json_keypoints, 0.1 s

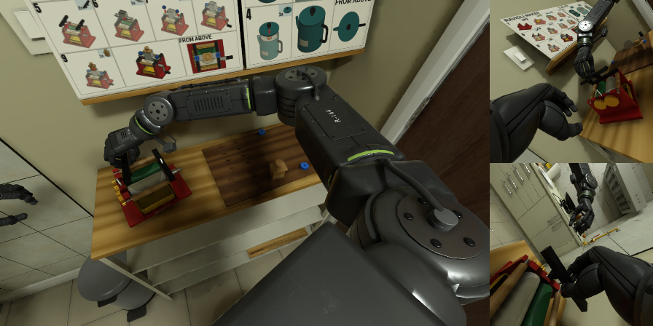R 591 -21 178, 29 20 -94, 13 96 25, 11, tips 13 27 104, 17 51 105, 3 51 106, -11 47 102, -23 47 92. L 568 184 199, 23 -39 -89, -45 77 -45, 20, tips 12 -23 104, 18 -56 105, 3 -55 105, -10 -56 102, -23 -58 92. Base. Head -38 50. Camera 115 -47 603, 51 -40 -76, -62 -79 0
{"right": {"points": [555.8, -45.2, 290.1, 588.5, -35.8, 173.9, 592.6, -6.2, 181.6], "thumb": [12.5, 27.3, 104.4], "index": [17.4, 50.7, 105.4], "middle": [3.0, 50.7, 105.7], "ring": [-10.8, 47.0, 101.8], "little": [-23.2, 46.6, 91.6]}, "left": {"points": [540.3, 230.8, 305.5, 559.4, 199.3, 189.6, 577.4, 168.7, 207.7], "thumb": [12.2, -23.0, 104.1], "index": [17.7, -55.5, 105.4], "middle": [3.4, -55.2, 104.8], "ring": [-10.5, -56.4, 102.2], "little": [-23.0, -57.8, 91.9]}, "base": [0.0, 0.0, 0.000], "head": [-0.664, 0.867]}

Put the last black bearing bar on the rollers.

{"right": {"points": [562.8, -11.7, 277.0, 595.0, 6.7, 162.5, 595.9, 26.0, 167.5], "thumb": [12.5, 46.2, 97.8], "index": [17.2, 39.4, 101.4], "middle": [3.6, 44.1, 102.9], "ring": [-10.6, 44.3, 101.1], "little": [-23.3, 47.1, 91.8]}, "left": {"points": [540.4, 231.0, 305.9, 559.4, 199.6, 189.9, 577.5, 168.9, 208.1], "thumb": [12.3, -22.7, 104.2], "index": [17.7, -55.7, 105.4], "middle": [3.4, -55.4, 104.9], "ring": [-10.5, -57.1, 102.3], "little": [-23.0, -58.5, 91.6]}, "base": [-0.1, 0.1, 0.000], "head": [-0.662, 0.867]}
